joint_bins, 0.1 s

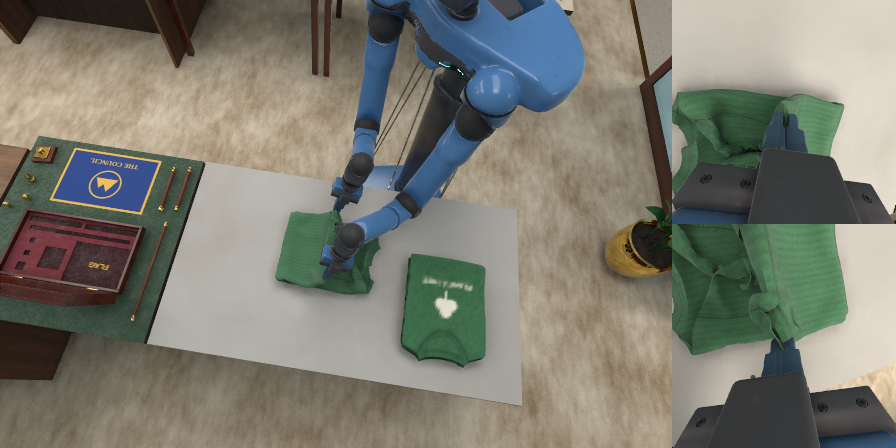R joints -47 19 110 -15 -112 -7, 450 104 151, 37 4 -93, 67 -70 24, 3. L joints 7 22 105 0 -105 39, 608 283 149, 37 4 -93, 68 -70 24, 5. Torso joints 611. Base. Camera 814 557 1396, -24 -30 -92, -84 55 4

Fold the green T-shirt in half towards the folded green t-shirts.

130 127 129 128 128 128 0 126 129 126 127 129 129 3 128 126 129 129
